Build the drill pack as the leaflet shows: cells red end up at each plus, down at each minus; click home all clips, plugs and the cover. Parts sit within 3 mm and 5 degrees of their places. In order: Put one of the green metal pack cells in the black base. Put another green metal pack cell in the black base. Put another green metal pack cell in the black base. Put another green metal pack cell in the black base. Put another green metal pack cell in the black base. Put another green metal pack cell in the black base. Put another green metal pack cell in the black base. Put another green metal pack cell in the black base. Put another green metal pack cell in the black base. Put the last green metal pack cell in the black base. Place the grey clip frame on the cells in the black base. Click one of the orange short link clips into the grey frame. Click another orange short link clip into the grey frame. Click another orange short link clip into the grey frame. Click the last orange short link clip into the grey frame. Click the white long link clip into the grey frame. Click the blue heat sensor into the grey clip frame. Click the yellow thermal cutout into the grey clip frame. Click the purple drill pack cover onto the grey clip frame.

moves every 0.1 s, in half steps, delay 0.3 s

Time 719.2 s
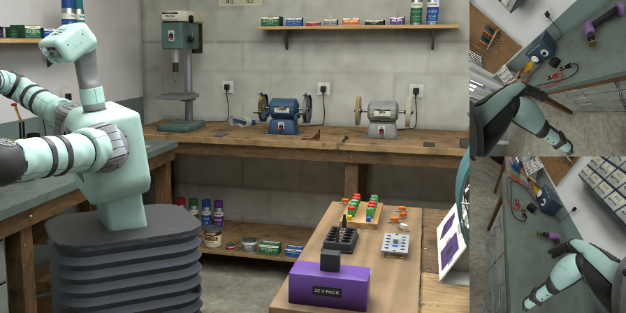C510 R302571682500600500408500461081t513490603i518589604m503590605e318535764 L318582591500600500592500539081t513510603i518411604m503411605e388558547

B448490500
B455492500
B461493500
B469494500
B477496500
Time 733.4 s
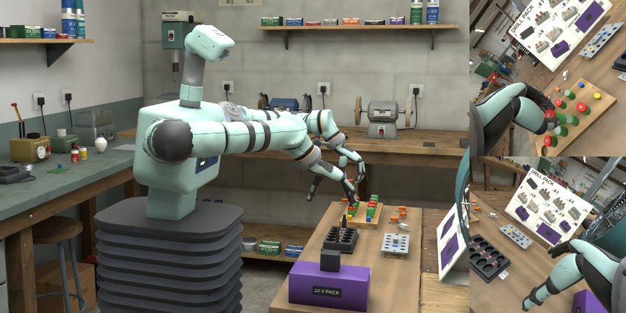C510 R560595612505595530598502478081t513490603i518589604m503590605e469551567 L590606714500600500405500531014t513474604i518450605m504447605e554572797

R517524487509496497500 L467494415
R516522489508498496500 L467494415e524504409
R516522489508498496500 L466496417e518504407
R516524489509498497500 L466496417e512500407
R516522489509498497500 L467494415e505496407
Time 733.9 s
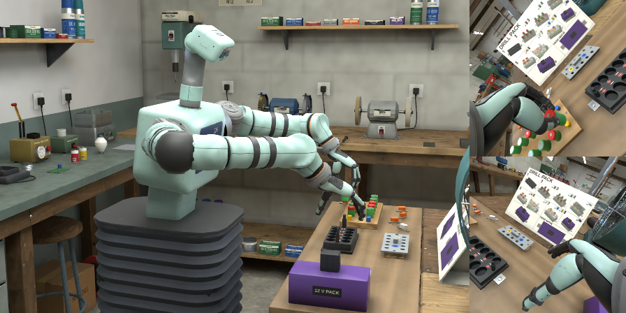C510 R565602608506592539598501482081t513490603i518589604m503590605e470556567 L582606690500600500405500531013t513474604i518450605m503446605e565574774

R517522487509496497500 L466494417e498494411
R516522489509496497500 L469500433e495500427
R516520490508498496500 L476504446e492506441
R509512497 L480506453
L481508456
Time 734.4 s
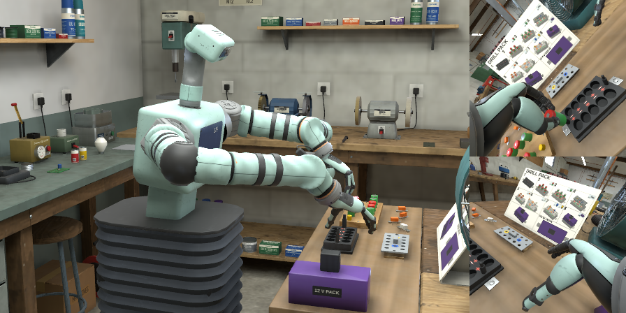C510 R570609604507588547599501485081t513490603i518589604m503590605e473562567 L573605666500600500405500531013t513474604i518450605m503446605e568572748

R499496504500500500500 L485516474
L492524491
L496530499t500487496i500507498
L500530500t500490497i500505498m501508497
L499516502
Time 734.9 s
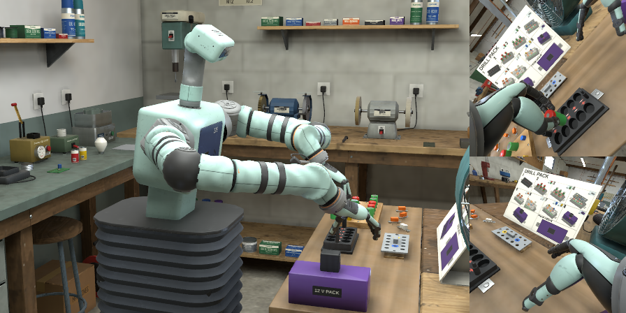C510 R572612603507586550599500485081t513490603i518589604m503590605e474565568 L569609655500600500405500531013t513474604i518450605m503446605e565574735

hold
Li499504499
hold
hold
hold
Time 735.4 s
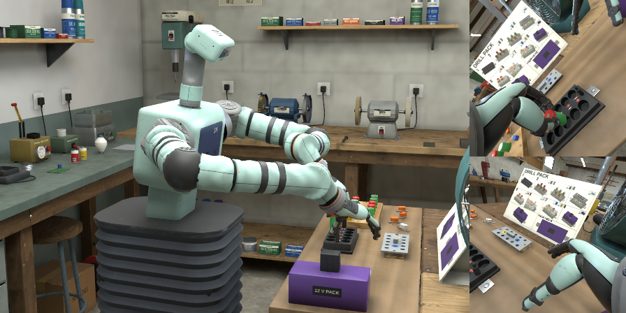C510 R572612603507586550599500485081t513490603i518589604m503590605e474565568 L569615654500600500405500532014t513475604i518450604m503447605e565578734

R498496506
R498494508 L501498504
hold
L499496504
hold
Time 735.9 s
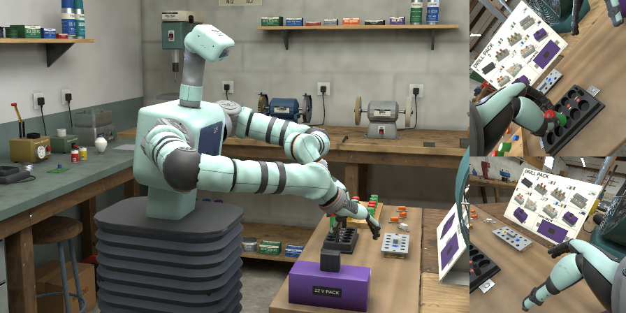C510 R572612604507586550599500485081t513490603i518589604m503590605e474565568 L569615654500600500405500532014t513474604i518450605m503447605e565578735

hold
L497504501503500499500
L496510501505500497500
L496512499508500496500
L496510499
L496506501503500499500
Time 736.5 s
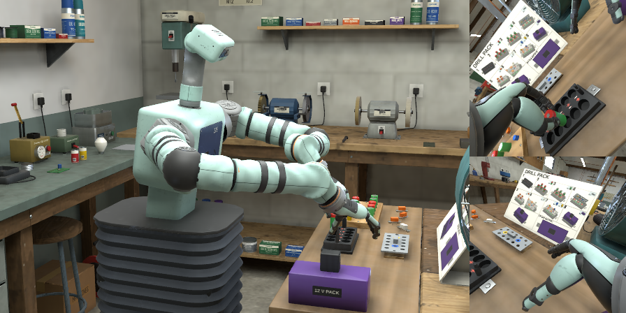C510 R572612604507586550599500485081t513490603i518589604m503590605e474565568 L569616654500600501405500532014t513474604i518450605m503447605e564578734

hold
hold
hold
L499500502
L499504502
L497504503
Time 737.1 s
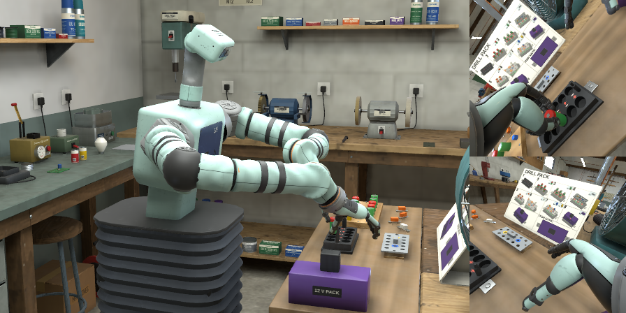C510 R572612604507586550599500485081t513490603i518589604m503590605e474565568 L568619654502600505405500532014t513474604i518450605m503447605e564579732

L497504503
L499506502
L499508502
L499510504
L497508503
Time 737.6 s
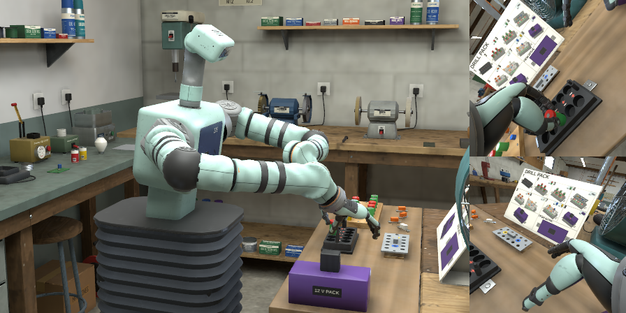C510 R572612604507586550599500485081t513490603i518589604m503590605e474565568 L568621654502600505405500532014t513474604i518450605m503447605e563580732

L497504503
hold
L499496502
hold
Lt500492498i500503499m500506497
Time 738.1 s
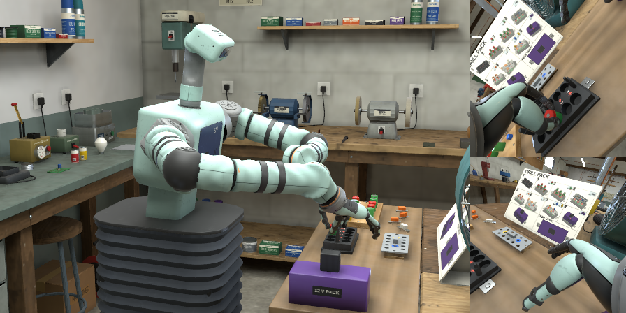C510 R572612604507586550599500485081t513490603i518589604m503590605e474565568 L568623654502600505405500532014t513474604i518450605m503447605e563582733

Lt500497499i500501499m500502499
Lt500501500i500499500m500499500
Lt500501500i500498500
Lt500502500i500498500m500498500
Lt500502500i500497500m500498500
Li500498500m500498500
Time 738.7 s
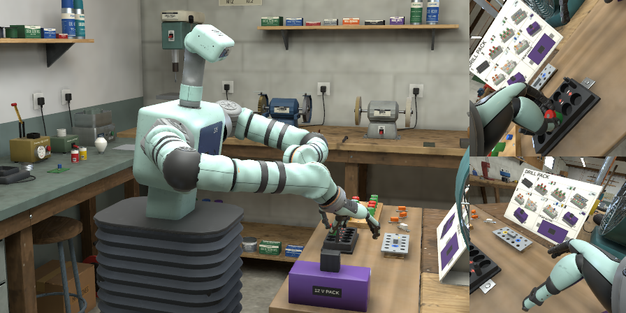C510 R572612604507586550599500485081t513490603i518589604m503590605e474565568 L568623654502600505405500532016t513476604i518449605m503445606e563582732

hold
Li500498500
L497490503i500498500
L497480503i500498500
L499464502i500498501
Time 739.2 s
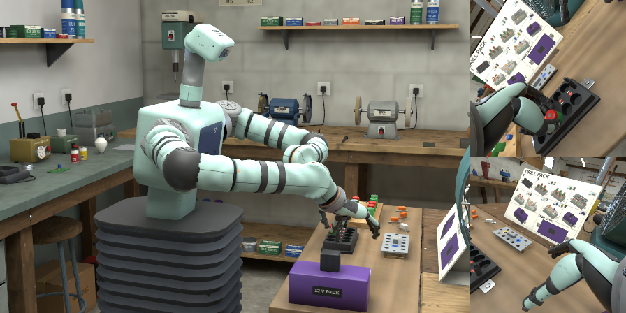C510 R572612604507586550599500485081t513490603i518589604m503590605e474565568 L568623654502600505405500532021t513478604i518446605m503443606e563582732

L499456502
L497470501
L497488503
hold
hold
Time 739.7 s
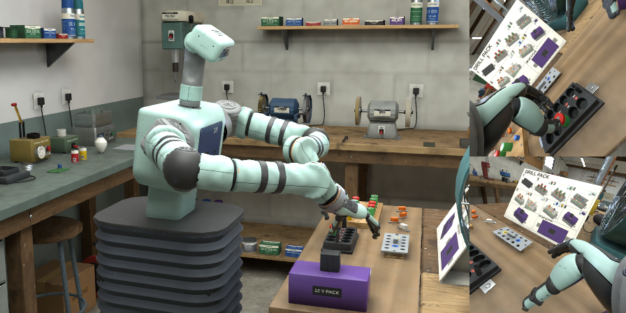C510 R572612604507586550599500485081t513490603i518589604m503590605e474565568 L568616654502600504405501532023t513478604i518443606m503443606e564578732

L509484524
L517472550t500501501i500499500m500499500
L525480571
L530496588499500502500t500502500e509512587
L535502593i500499500m500499500e504518596
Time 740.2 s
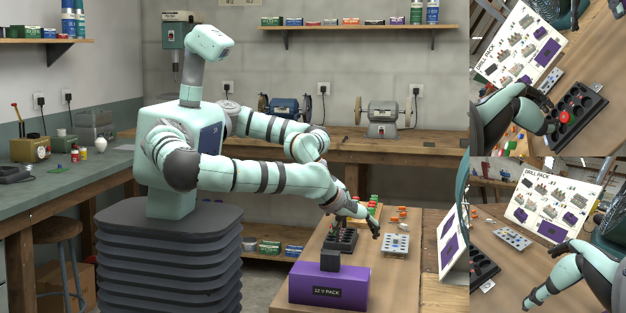C510 R572612604507586550599500485081t513490603i518589604m503590605e474565568 L570614657502600504405501532023t513478604i518443606m503443606e565576734

L535502592499498502500
R497496501 L535502592t500501500i500498500m500498500
L535502592498500499500t500502500
L533504593
L531504592499500502500t500502500i500498499m500498499
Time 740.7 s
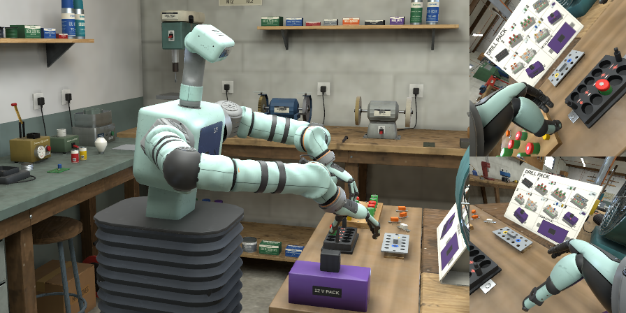C510 R572612604507586550599500485081t513490603i518589604m503590605e474565568 L579613680501600503405500531026t512480604i518441606m503441606e567577758

L531502590
L533502591t500502500i500498500m500498500
L533502591498500499500
L533502591497500501500t500502500i500498500m500498500
L533502591i500499500
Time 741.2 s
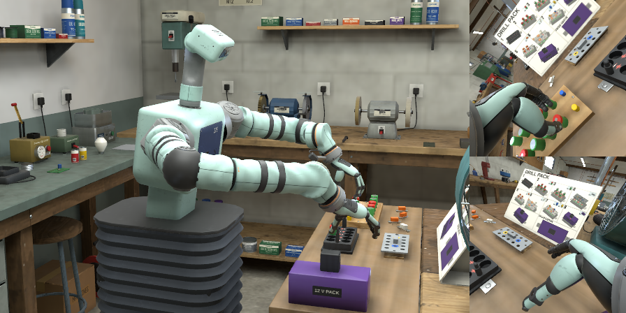C510 R572611604507586550599500485081t513490603i518589604m503590605e474565567 L588615706500600502405500532031t512482604i518439605m503439605e560577785

L531504586
L524510567
L517518545
L510522527
L503524511
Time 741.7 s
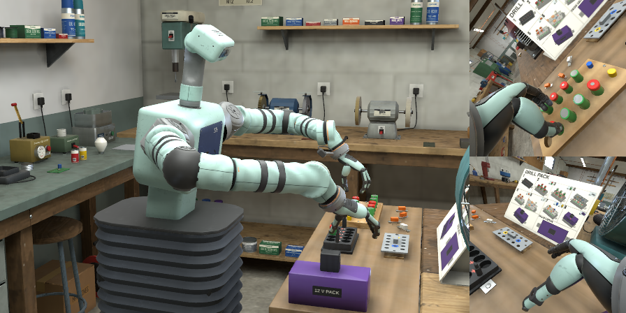C510 R572611604507586550599500485081t513490603i518589604m503590605e474565568 L597616730500600500405500532035t512484604i518437605m503437605e547571805

L499520504
L498512499
L498510499
L497510501
hold
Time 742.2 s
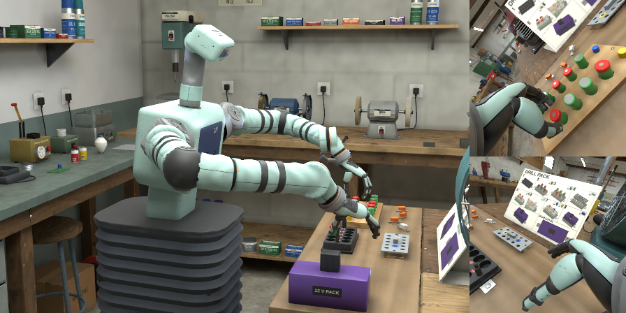C510 R572611604507586550599500485081t513490603i518589604m503590605e474565568 L599623735500600500405500532035t512484604i518437605m503437605e543572809

hold
L498498499
hold
Lt501497500i500503500m500502500
L498496499i500502500m500501500
L497496497t501492499i500505499m500502500
L497496497t500496500i500504500m500504500
Lt500496500i500504500
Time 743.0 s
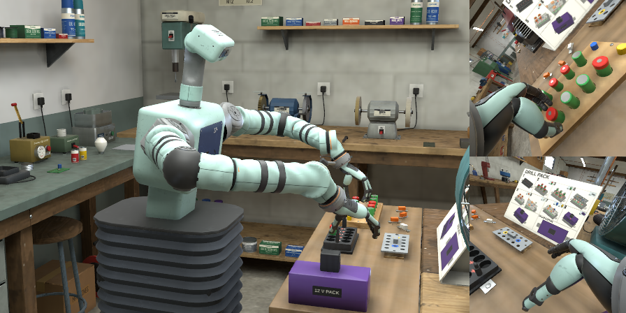C510 R572611604507586550599500485081t513490603i518589604m503590605e474565568 L599625735500600500405500532034t512484604i518437605m503437605e543574809

Li500503500m500504500
Lt500497500i500504500m500504500
Lt500497500i500504500m500504500
Lt500497500i500504500m500504500
Lt500499500i500504500m500504500
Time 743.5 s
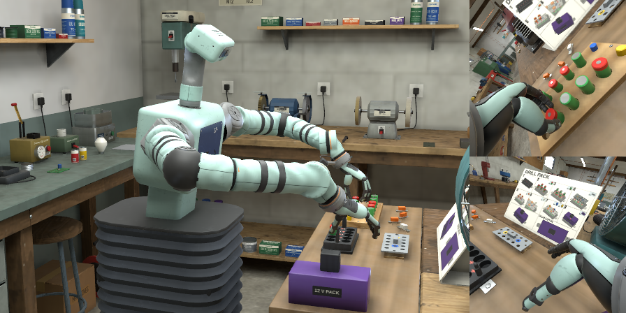C510 R572611604507586550599500485081t513490603i518589604m503590605e474565568 L599625734500600500405500532023t513478604i518443605m503442605e544574808

Lt500502500i500499500m500505500
Lt500497499i500502499m500500499
Lt501488497i499506498m500501499
Lt501484496i499508498m501502499
Lt501488497i499506498
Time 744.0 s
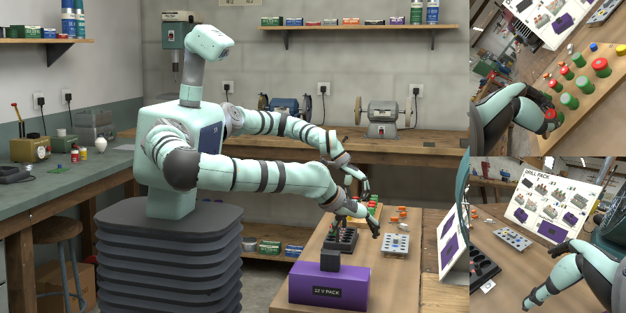C510 R572611604507586550599500485081t513490603i518589604m503590605e474565568 L599625734500600500405500532018t513477605i518447605m503447605e544574808

Lt501488497i500508498m501504499
Li500509497m500505498
L498498499
L496498499t501488496
hold
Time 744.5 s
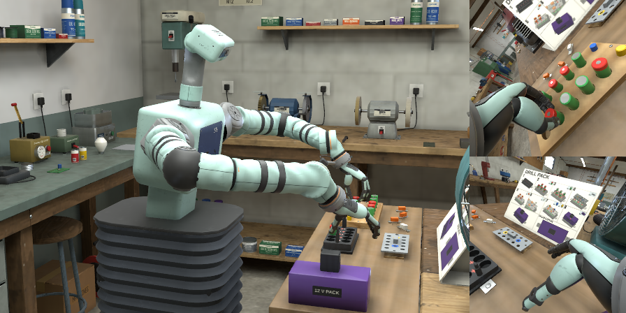C510 R572611604507586550599500485081t513490603i518589604m503590605e474565568 L599625734500600500405500532015t513474604i517447605m504445605e544574808

L498498499t501487495
Lt501486495i499509497
hold
L497492501m500505498
L497482501t501485496i499510497
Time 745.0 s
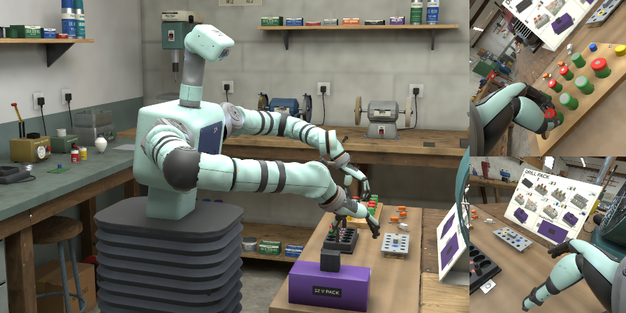C510 R572611604507586550599500485081t513490603i518589604m503590605e474565568 L599625734500600500405500532015t513474604i518448605m503446605e544574808

L498476499t501485495
L498474499
L498462499t501484495i500511496
L497442497m501506498
L490436484
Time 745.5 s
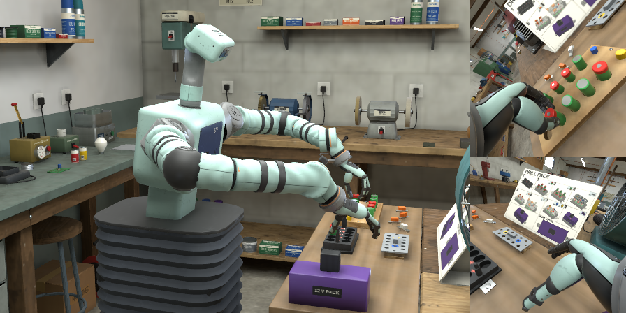C510 R572611604507586550599500485081t513490603i518589604m503590605e474565568 L599622734500600500405500532015t513474604i518448605m503446605e544573808

L484446465t502484494
L476464444500502500500
L469482427500506500500
L465494419498508499500
L464498419497508501500
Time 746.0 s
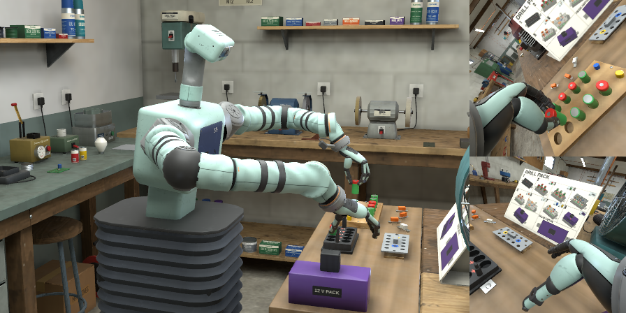C510 R572611604507586550599500485081t513490603i518589604m503590605e474565568 L597609730500600500405500532014t513474604i519448605m503446605e546567806

L464496419499510502500
L464494419500510500500
L464494417500510500500
L464494417498508499500
L464494417498508499500
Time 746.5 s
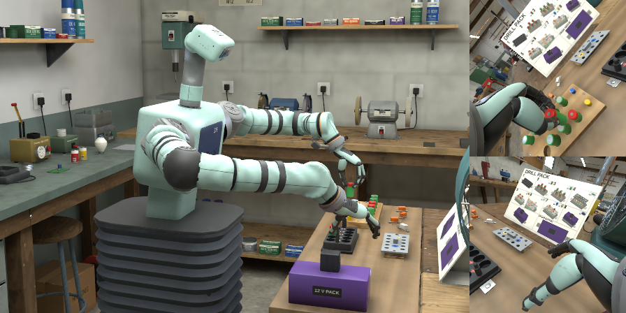C510 R572611604507586550599500485081t513490603i518589604m503590605e474565568 L589607708499600500408499538014t513474604i519448605m503446605e558571791

L464494419500510500500
L464494419500510500500
L464494419498510499500e509512415
L468500431
L478512453498504499500
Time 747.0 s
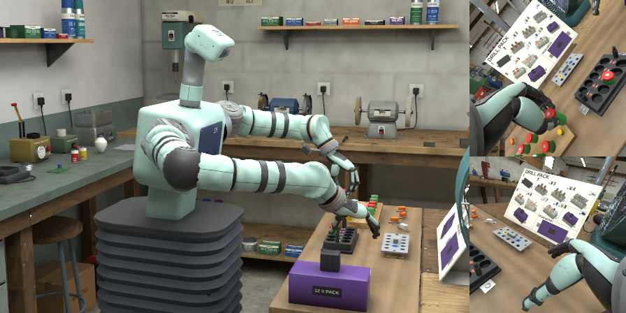C510 R572611604507586550599500485081t513490603i518589604m503590605e474565568 L579607684499600501411499546014t513474604i519448605m503446605e566573769

L487518475
L494520492
L496522501
L499522504
L499522502
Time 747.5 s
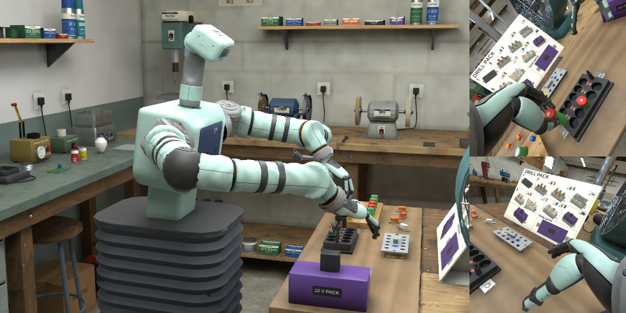C510 R572612604507586550599500485081t513490603i518589604m503590605e474565568 L573609667500600500414500551014t513474604i519448605m503446605e567576752

L497522501
L497516503
Lt503484495i498511496m500507497
hold
hold
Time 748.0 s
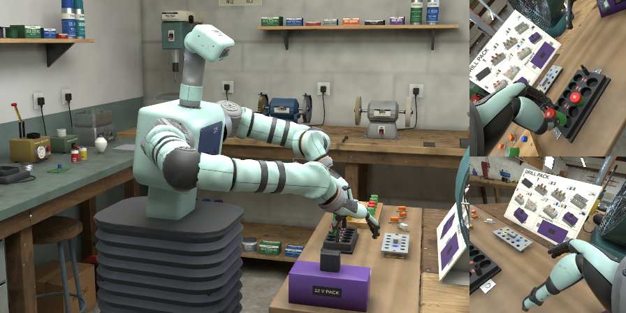C510 R572611604507586550599500485081t513490603i518589604m503590605e474565568 L572616667500600500414500551014t513474604i519448605m503446605e566581752

hold
hold
hold
hold
L499500504
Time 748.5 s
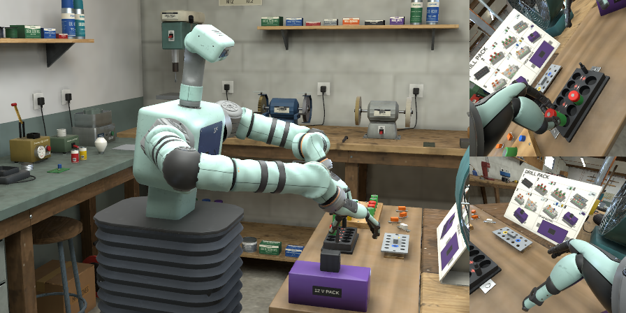C510 R572611604507586550599500485081t513490603i518589604m503590605e474565568 L572617667500600500414500551014t514474604i517448605m503447605e566581753

L499504502501498498500
L497506501499498496500
L497506501
L497508501t500484495m501505498
L497508501
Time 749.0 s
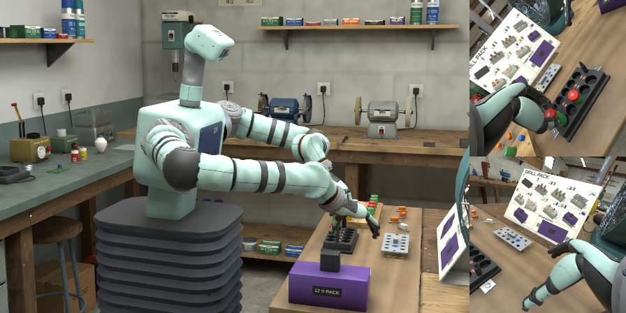C510 R572611604507586550599500485081t513490603i518589604m503590605e474565568 L572618667501600500413501550014t514474604i517448605m503447605e566582752

L499510504
L499510504
L499510502
L499508502
hold
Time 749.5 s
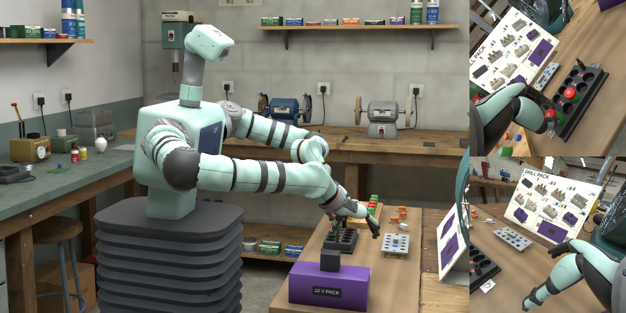C510 R572611604507586550599500485081t513490603i518589604m503590605e474565568 L572622667502600500413501550014t513474604i517449605m503446605e565584752

hold
L497498503
hold
Lt501488496i500508497m500504498
Lt500496499i500503499m500502499
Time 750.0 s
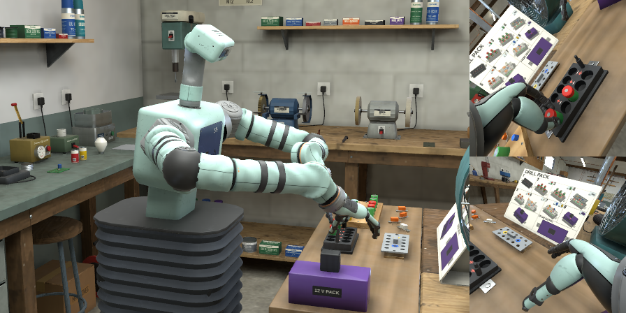C510 R572611604507586550599500485081t513490603i518589604m503590605e474565568 L572623667502600500413501550014t513474604i517449605m503446605e565585753

L499496502t500501500i500499500m500499500
Lt500501500i500499500m500499500
Lt500502500i500498500m500498500
Li500498500m500498500
hold
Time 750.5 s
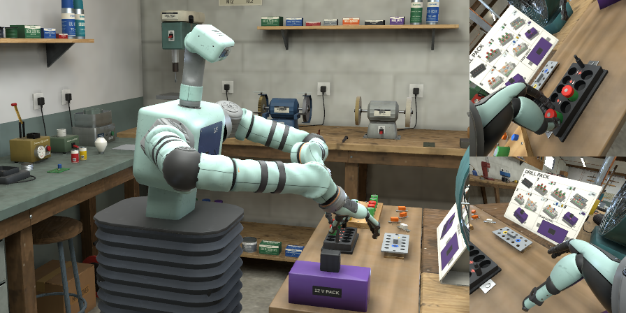C510 R572611604507586550599500485081t513490603i518589604m503590605e474565568 L572624667502600500413501550017t513476604i518448605m503446605e565586753

hold
hold
L499490504m500501500
L499480504
L499466502
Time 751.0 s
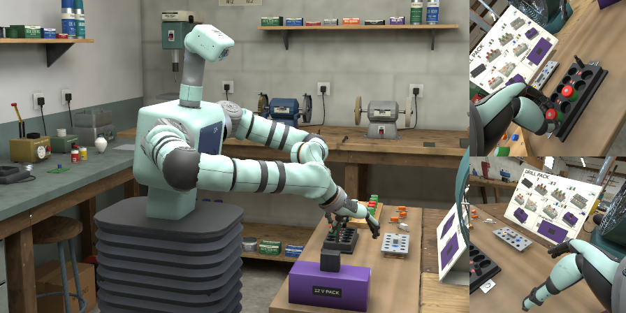C510 R572611604507586550599500485081t513490603i518589604m503590605e474565568 L572623667502600500413502550021t513477604i518445605m503443605e565586753

L497456501
L497470501t500501500i500499500m500499500
L497488501i500498500
hold
hold
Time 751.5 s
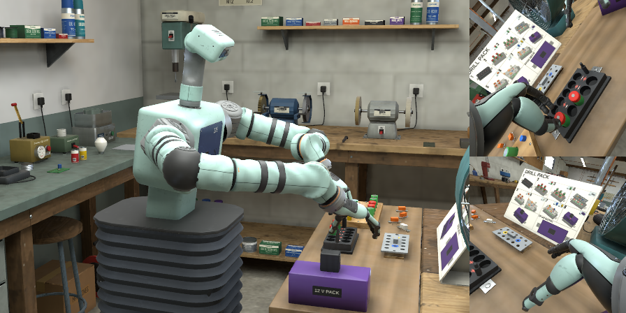C510 R572611604507586550599500485081t513490603i518589604m503590605e474565568 L572616667502600500413502550020t513477604i518445605m503444605e566582752

L513484523
L529472545t500501500i500498500m500498500
L540480564500496500500
L549496575500492500500t500502500i500498500m500497500
L554502581500490500500t500502500
L554502581500488500500t500503500i500498500m500498500
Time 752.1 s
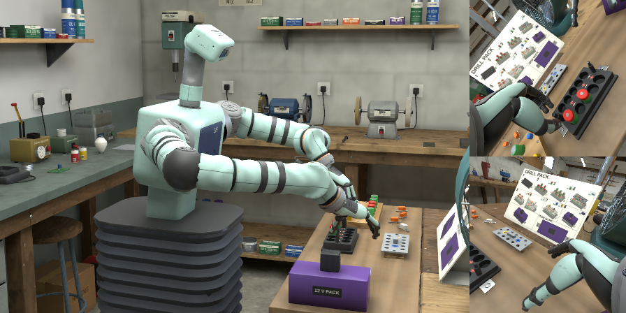C510 R572612604507586550599500485081t513490603i518589604m503590605e474565568 L576613671502600500413502550023t513478604i518443605m503443605e567579757

L552504578501488503500
L552504578501490503500t500503500i500497500m500498500
L554504581500490500500
L554502581500488500500t500503500i500497500m501497500
L552500578500488500500
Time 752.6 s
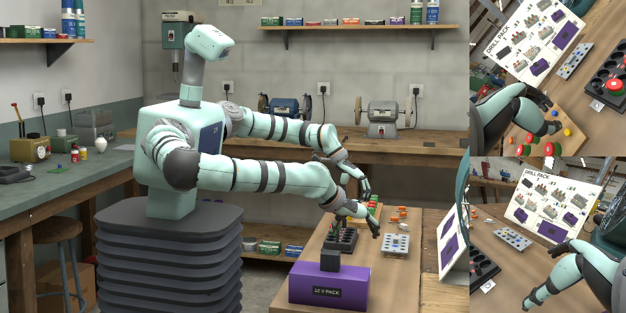C510 R572611604507586550599500485081t513490603i518589604m503590605e474565568 L590614692501600500409501542029t513481604i518440605m503440605e563578777

L549502575500490500500
L540512559500494500500
L527520540
L514522521
L507524511
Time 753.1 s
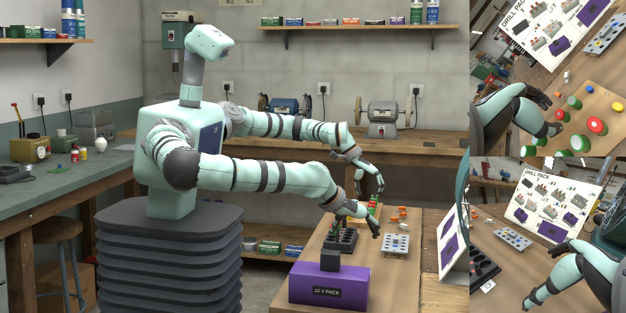C510 R572611604507586550599500485081t513490603i518589604m503590605e474565568 L605615714500600500405500532035t513484604i518437605m504437605e556575792

L501518504
L497512501
L497510501
L497510501
hold
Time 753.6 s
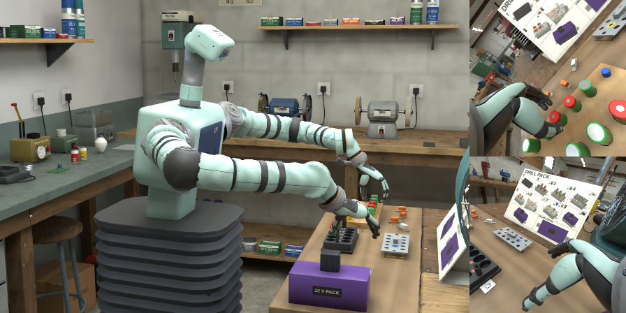C510 R572611604507586550599500485081t513490603i518589604m503590605e474565568 L610622720500600500405500532036t512484604i518437605m504436605e554578795

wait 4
L498498499
hold
hold
L497496501
hold
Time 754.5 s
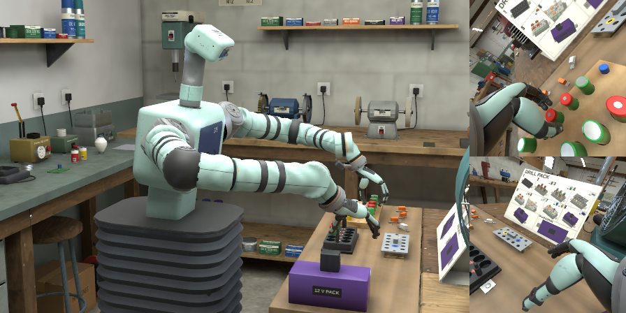C510 R572611604507586550599500485081t513490603i518589604m503590605e474565568 L609625720500600500405500532036t512484604i518437605m504436605e554579795

Lt500497500i500502500m500502500
Li500501500m499500500
L499498504t501492499i500504500m500502500
Lt500496500i500504500m500504500
Lt500496500i500504500
Lt500498500i500504500m500504500
Lt500497500i500504500m500504500
Lt500497500i500504500m500504500
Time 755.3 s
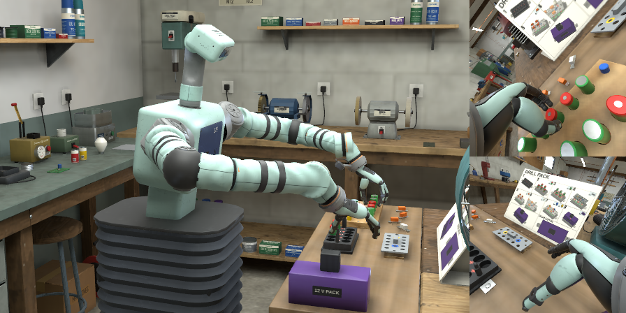C510 R572611604507586550599500485081t513490603i518589604m503590605e474565568 L609625720500600500405500532027t513479604i518440605m504438605e554579795

Li500504500m500504500
Lt500497500i500504500m500504500
Lt500502500i500504500m500504500
Lt500498500i500501500m499500500
Lt501490497i500505498m500502499
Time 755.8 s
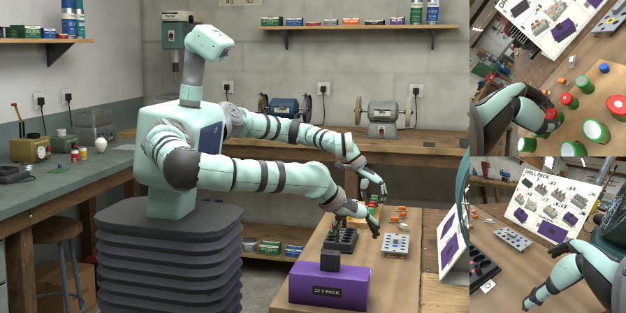C510 R572611604507586550599500485081t513490603i518589604m503590605e474565568 L609625720500600500405500532019t513476604i518445605m504444605e554579795

Lt501482494i499508496m500503498
Lt501481494i499510496m500505498
L497494501i499511496m500506497
L497486501
L499478502
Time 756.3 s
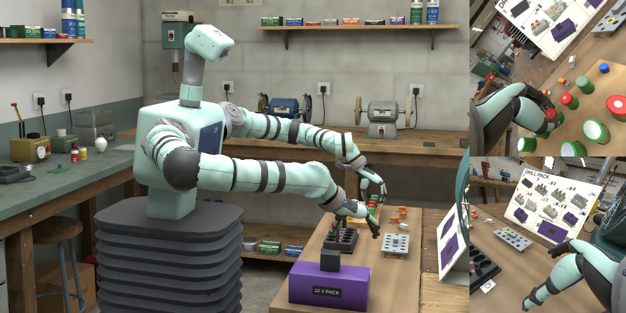C510 R572611604507586550599500485081t513490603i518589604m503590605e474565568 L609625720500600500405500532016t513475604i518447605m503446605e554579795

L500474500m501506498
L498470499
L496452499
L494436494
L487440477
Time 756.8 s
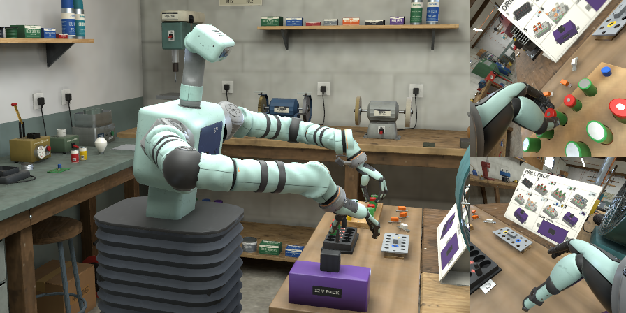C510 R572611604507586550599500485081t513490603i518589604m503590605e474565568 L610621720500600500405500532015t513474604i518447604m503446604e554577796

L476456456
L468476437
L465490427
L462494424
L458494421
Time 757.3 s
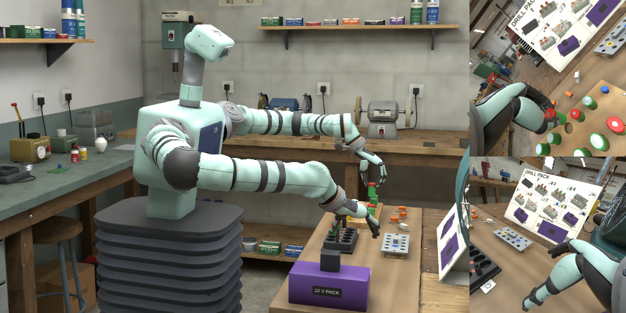C510 R572611604507586550599500485081t513490603i518589604m503590605e474565568 L607608715500600500405500532015t513474604i518448604m503446605e557571792

L458494421
L460494424
L462494424
L460494424
L460494424
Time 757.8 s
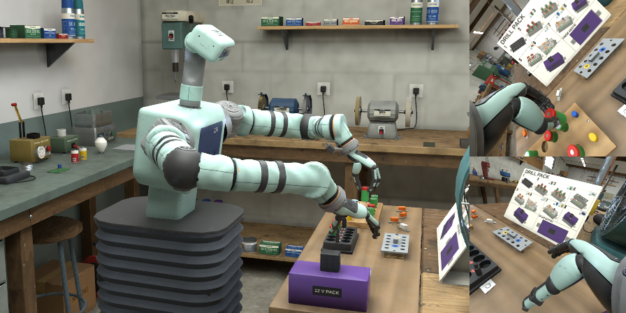C510 R572611604507586550599500485081t513490603i518589604m503590605e474565568 L597607694500600500405500532015t513474604i518448604m503446605e565572775

L462496424
L462496424
L463496427
L470504444
L478514465
